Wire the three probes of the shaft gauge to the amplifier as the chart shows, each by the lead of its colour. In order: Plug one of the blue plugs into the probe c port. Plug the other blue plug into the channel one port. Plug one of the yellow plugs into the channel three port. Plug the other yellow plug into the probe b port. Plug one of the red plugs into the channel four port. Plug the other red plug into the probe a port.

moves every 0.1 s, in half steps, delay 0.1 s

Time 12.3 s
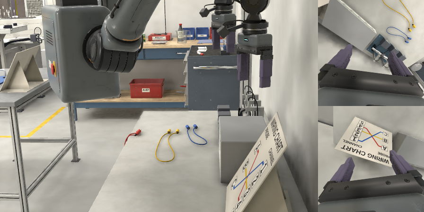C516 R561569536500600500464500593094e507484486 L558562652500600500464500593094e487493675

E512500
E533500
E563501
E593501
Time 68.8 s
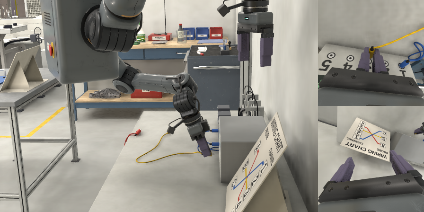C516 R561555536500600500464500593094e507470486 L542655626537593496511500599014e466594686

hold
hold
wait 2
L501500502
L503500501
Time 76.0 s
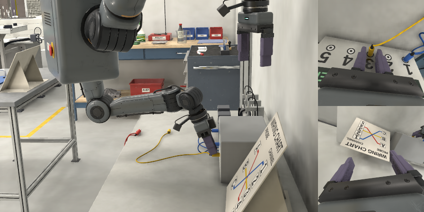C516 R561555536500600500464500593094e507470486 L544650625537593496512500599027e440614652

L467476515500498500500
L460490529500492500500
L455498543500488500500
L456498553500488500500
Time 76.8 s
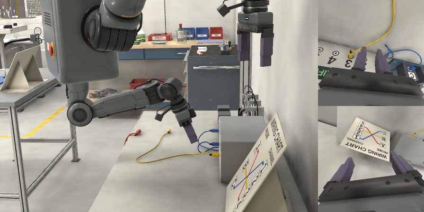C516 R561555536500600500464500593094e507470485 L527646646537593500498500600027e421615647

L475500568502482499500
L479502568500476500500
L483504571500474500500
L483504571500472500500
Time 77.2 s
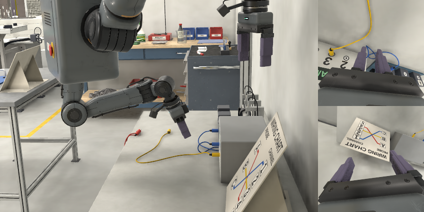C516 R561555536500600500464500593094e507470485 L522646661537593506482500598027e416615647

L484504575501472502500
L484506575503474501500
L486508574502472499500
L485508572500472500500
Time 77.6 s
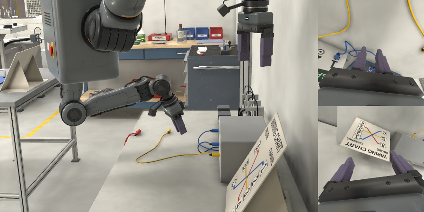C516 R561555536500600500464500593094e507470486 L518648677534593515461500592027e414615650

L486506568500472500500
L487506561500472500500
L488506558502472499500
L489506554502472499500
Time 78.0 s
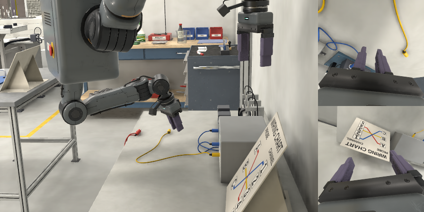C516 R561555536500600500464500593094e506470486 L515649691530593521442500582027e414614655

L487506550500470500500
L486508546500468500500
L488510546500468500500
L486508546500468500500
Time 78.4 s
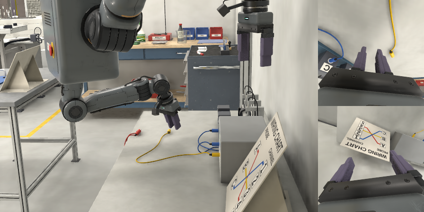C516 R561555536500600500464500593094e507470486 L512651702524593528425500566027e413613662

L488508546500468500500
L487508544501470502500
L488508541501468502500
L489508539500468500500
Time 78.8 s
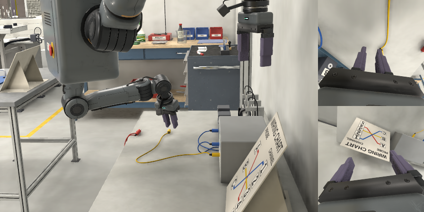C516 R561555536500600500464500593094e507470486 L510653712516593533411499546027e414612669

L489508537500468500500
L490510534500470500500
L493510531502472499500
L492508524502474499500
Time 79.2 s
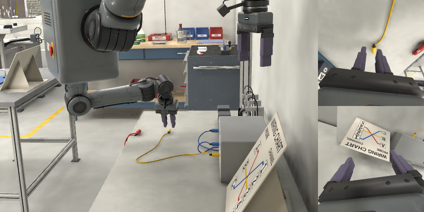C516 R561555536500600500464500593094e507470486 L507655719509593536403500524027e416611674

L494506517500480500500
L496506512500486500500
L498504505500492500500
hold
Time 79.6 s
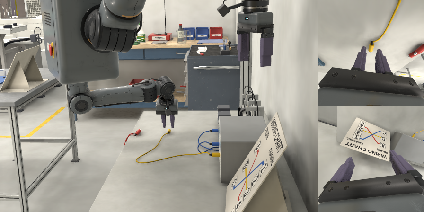C516 R561555536500600500464500593094e507470486 L506656722504593537401500512027e417610676

hold
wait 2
L501502502
L501506504
L503508507
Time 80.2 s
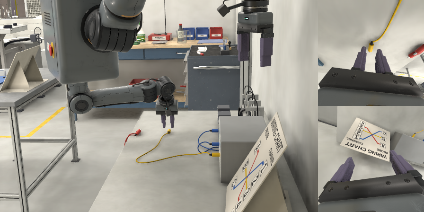C516 R561555536500600500464500593094e507470486 L506657723504593537401500512027e417610676

L503506507
L503506507
L502508506
L500510504
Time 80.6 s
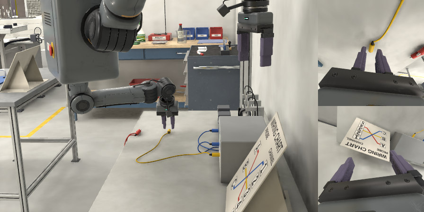C516 R561555536500600500464500593094e507470486 L507659724504593537401500512027e418610676

L500510504
L501510504
L503510501500498500500
L500510500
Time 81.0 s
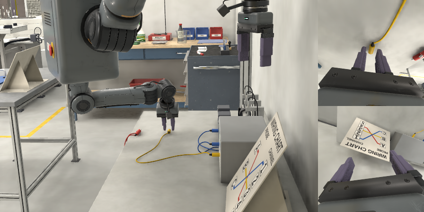C516 R561555536500600500464500593094e507470486 L507661725504593537401500511027e419610676

L500510500
L500512500
L500512500
L500508500
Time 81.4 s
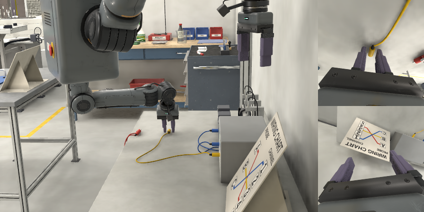C516 R561555536500600500464500593094e507470486 L507663725504593537401500511027e419610676

L499506498
hold
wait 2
L501500502500500500473
hold
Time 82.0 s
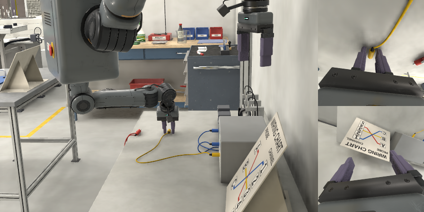C516 R561555536500600500464500593094e507470486 L507664725504593537401500511027e419610676

L500500500
hold
hold
hold
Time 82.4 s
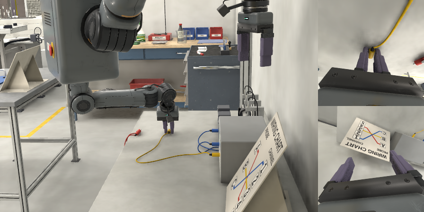C516 R561555536500600500464500593094e507470486 L507664725504593537401500511014e419610676

hold
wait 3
L502488499500506500500
L504474500500510500500
L509468501500514500500
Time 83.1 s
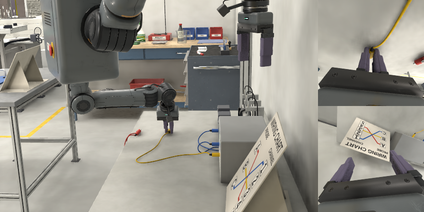C516 R561555536500600500464500593094e507470486 L507662725505593537401500514013e419610676

L512466504500520500500
L514476503500526500500
L518486502500530500500
L519492499500530500500
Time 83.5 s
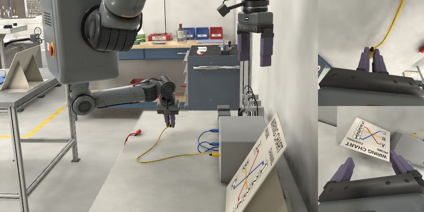C516 R561555536500600500464500593094e507470486 L510656725511593535405500531013e420612672

L520492501499530498500
L522494500499530498500
L523496499500530500500
L523496499500530500500
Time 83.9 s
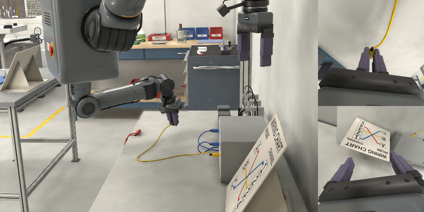C516 R561555536500600500464500593094e507470486 L515655725520593532415500552013e424613667

L523494499500530500500e522502491
L525496497500530500500e526502494
L523496499500530500500
L527496498500530500500
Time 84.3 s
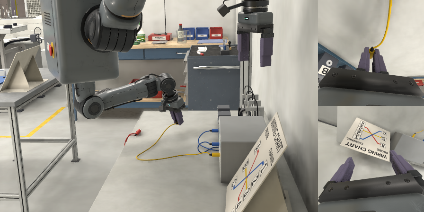C516 R561555537500600500464500593094e506470486 L520654725526593527429500570013e430613665

L527496498500530500500
L528498500500530500500
L527498498500530500500
L528498495500530500500
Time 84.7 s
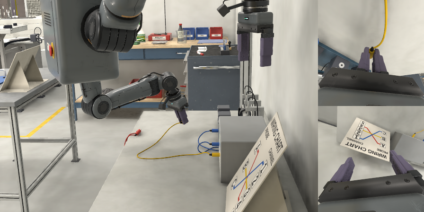C516 R561555536500600500464500593094e506470486 L526653725532593520447500585013e438613664

L528500495500530500500
L529500497500530500500
L529500497500530500500
L531498497500530500500
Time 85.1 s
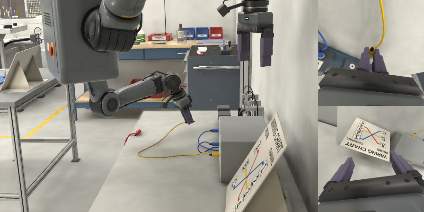C516 R561555536500600500464500593094e506470486 L532653724535593512469500595013e446611665

L531500497500530500500
L533502498500530500500
L534504500500530500500
L538504498500530500500
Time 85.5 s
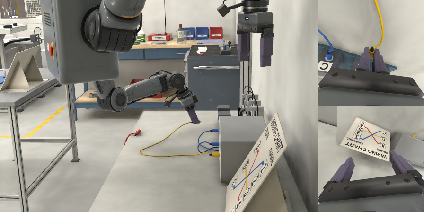C516 R561555536500600500464500593094e506470486 L540654723537593503491500600013e454607670

L540502497500528500500
L541502495500522500500
L538504494499514498500
L533504496
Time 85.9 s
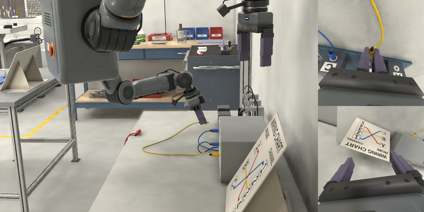C516 R561555536500600500464500593094e506470486 L549655723537593496511500599013e460602676

L526502496500502500500
L514500499
hold
hold
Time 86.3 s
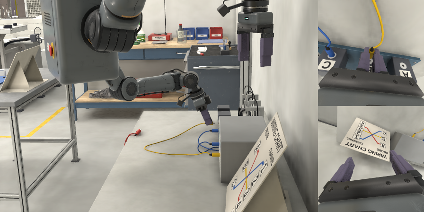C516 R561555536500600500464500593094e506470486 L553655722537593495512500599013e462600678

hold
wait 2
L503498501
hold
L504498500
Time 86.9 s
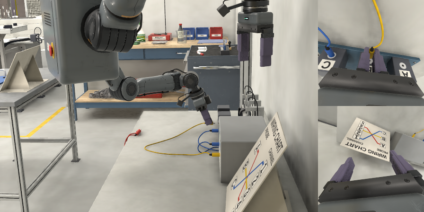C516 R561555536500600500464500593094e506470486 L553655722537593495512500599013e462600678

hold
L504498499
L506500498
L506500500
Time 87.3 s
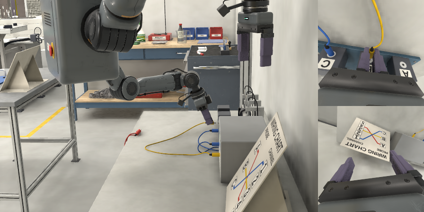C516 R561555536500600500464500593094e506470486 L554655722537593495512500599013e463600678

L504500500
L503500501
L504500500
L504500500
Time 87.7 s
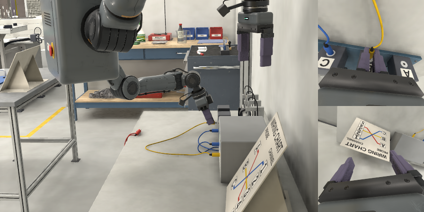C516 R561555536500600500464500593094e506470486 L555655722537593495512500599013e463599679

L504500499
L504500499
L506500498
hold
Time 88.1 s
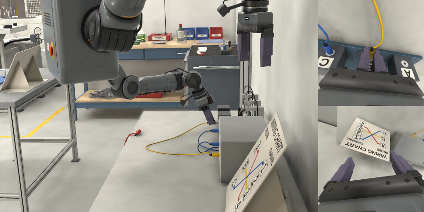C516 R561555536500600500464500593094e506470486 L556655722537593495512500599013e464599679

L506498498
L507498497
L507498497
L507498497
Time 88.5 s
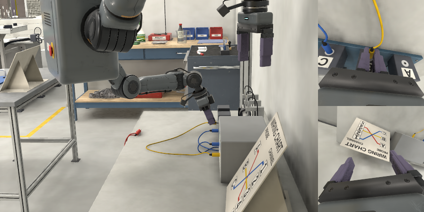C516 R561555537500600500464500593094e506470486 L557655722537593496512500599013e464599679

L509498496
L511498496
L511498496
L511498496
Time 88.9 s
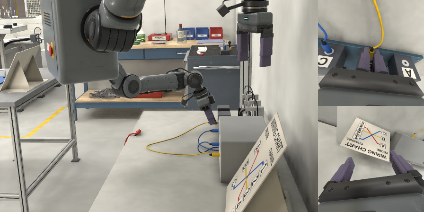C516 R561555537500600500464500593094e506470486 L557655722536593496512500599013e465598680

L513498495
L515498494
L515498494
L517498493
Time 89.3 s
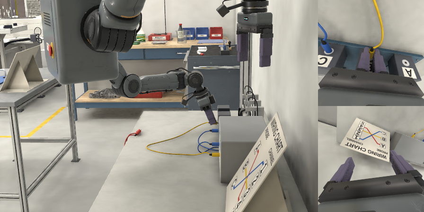C516 R561556537500600500464500593094e506470486 L558655722536593496512500599013e465598680

L519498495
L517498495
L516498496
L517498495
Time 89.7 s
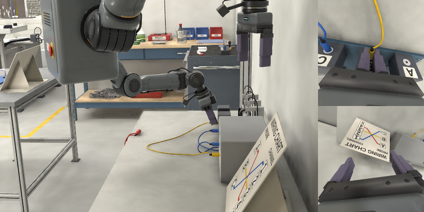C516 R561556537500600500464500593094e506470486 L559655722536593496512500599013e466597680

L520498496
L506498500500500500500
L506498498499500498500
hold
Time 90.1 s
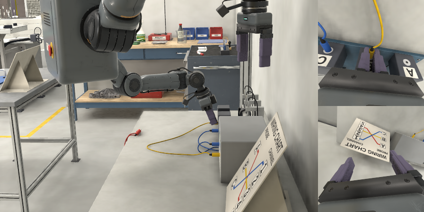C516 R561555536500600500464500593094e506470486 L559655722535594496512500599013e466597680

hold
hold
hold
L506496498500500496500
L501496497
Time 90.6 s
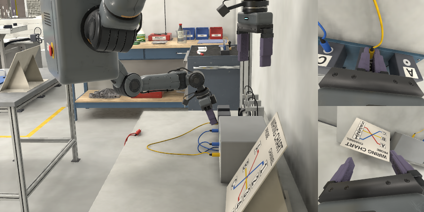C516 R561555536500600500464500593094e506470486 L559655722536593496512500599013e466597680

L497498499
hold
hold
hold
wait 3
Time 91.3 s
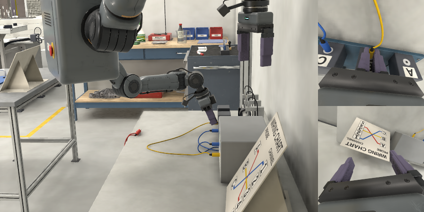C516 R561555536500600500464500593094e506470486 L559655722537593496512500599013e465598680

hold
L499498498500500500514
hold
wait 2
L499498498
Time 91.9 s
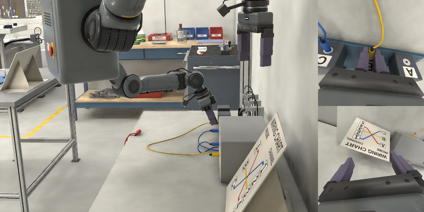C516 R561555536500600500464500593094e506470486 L559655722537593496512499599027e465598680

hold
hold
L496488500
L489474500
L482466503498500501500
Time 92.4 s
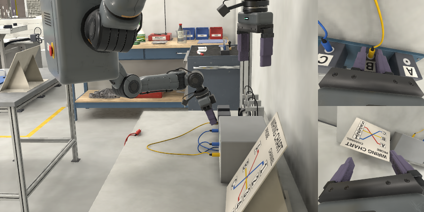C516 R561555536500600500464500593094e506470486 L558653721537593496512499599027e465599678

L474466504
L461476504499492498500
L450490504499482496500
L438500501499476498500
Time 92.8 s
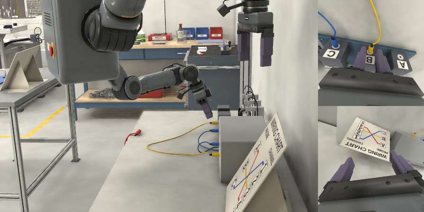C516 R561555537500600500464500593094e506470486 L551646722539592497507500600027e463602672

L434502500501476497500
L431502499500476496500
L429500500500476496500
L431500499500476496500
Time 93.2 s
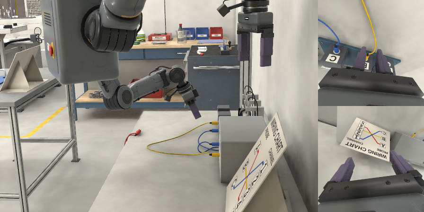C516 R561555536500600500464500593094e506470486 L536646722541591505489500599027e454609661

L435502498500476496500
L437502499502474495500
L437502499502474495500
L437502497502474495500
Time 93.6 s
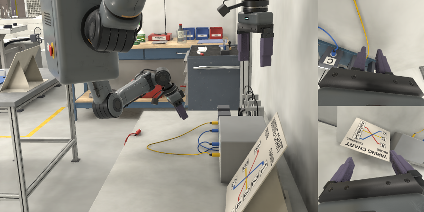C516 R561555536500600500464500593094e506470486 L521646722543589514470500595027e442613651

L437502497504474494500
L434504496504474494500
L434506496504474494500
L438508494503474492500
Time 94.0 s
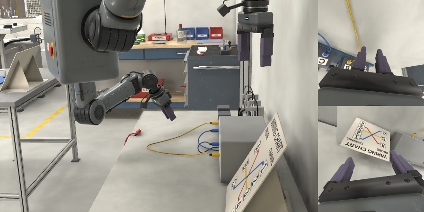C516 R561555536500600500464500593094e506470486 L506647721543587525451499587027e423615645

L438506494503474492500
L441506493502474495500
L448506494502478495500
L458504497503484497500
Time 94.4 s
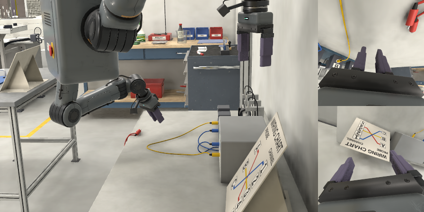C516 R561555536500600500464500593094e506470486 L493649719541584535435500576027e403612642

L470504499501488497500
L486502501501494497500
hold
hold
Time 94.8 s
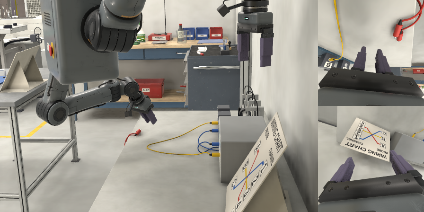C516 R561555536500600500464500593094e506470486 L488649719540583539429501571027e397611641

L492502501502496499500
L483504500502492499500
L471508498504490499500e456482509
L466510500506486498500e446478506
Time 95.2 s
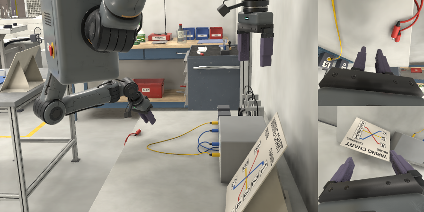C516 R561555536500600500464500593094e506470486 L485650719539582542427500568027e391608642

L458512501505484496500e450476498
L455514500505482496500e456476491
L457512500507482495500e464480486
L460510503507486497500e474484482
